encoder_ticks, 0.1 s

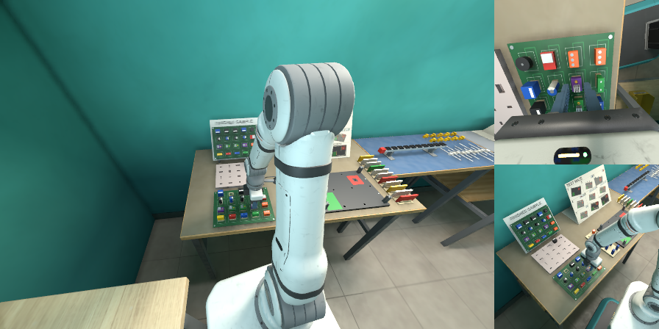R joints 4 14 136 0 29 96, 410 -28 853, 0 0 -100, -98 18 0, 26. Torso joints 431. Camera 4 126 1470, 71 -21 -67, -29 -96 0
2099,2211,3597,2047,2383,3138,26,431

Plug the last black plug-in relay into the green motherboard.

2101,2203,3560,2047,2429,3137,26,431
